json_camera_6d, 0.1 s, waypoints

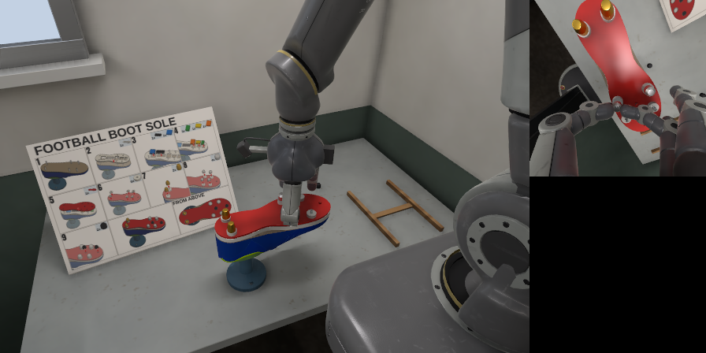R 56 67 701, 1 81 59, 17 -58 79, 9, tips 0 -18 158, 30 95 176, 0 14 160, -30 95 176. Base. Camera 656, -2 -81 -59
{"arm": {"position": [0.056, 0.067, 0.701], "rotation": [-0.985, -0.092, 0.148, 0.173, -0.585, 0.793], "gripper": 0.009, "thumb": [0.000, -0.018, 0.158], "index": [0.030, 0.095, 0.176], "middle": [0.000, 0.014, 0.160], "ring": [-0.030, 0.095, 0.176]}, "base": [0.000, 0.000, 0.000]}

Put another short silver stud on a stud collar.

{"arm": {"position": [0.056, 0.068, 0.702], "rotation": [-0.985, -0.092, 0.148, 0.174, -0.584, 0.793], "gripper": 0.000, "thumb": [0.000, -0.012, 0.155], "index": [0.030, 0.095, 0.175], "middle": [0.000, 0.007, 0.156], "ring": [-0.030, 0.095, 0.176]}, "base": [0.001, 0.000, 0.000]}
